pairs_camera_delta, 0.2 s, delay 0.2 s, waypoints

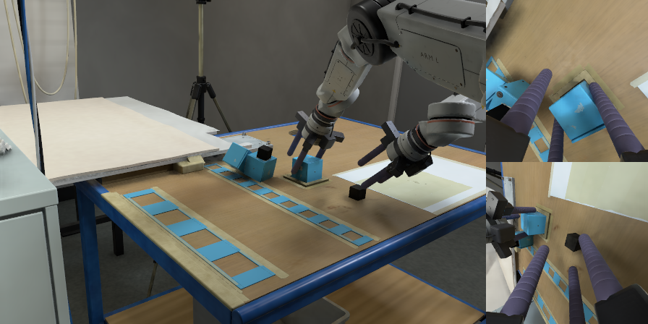R 308 33 1081, -46 48 74, 89 27 37, 58. L 159 2 1250, -31 72 62, 95 19 26, 71. Camera 435, 3 -95 -32

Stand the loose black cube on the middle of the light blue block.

R: position x=-1 y=+0 z=-1 | L: position x=-1 y=+1 z=+0 rotation rx=-0.1 ry=+0.1 rz=-0.2 grip=+16
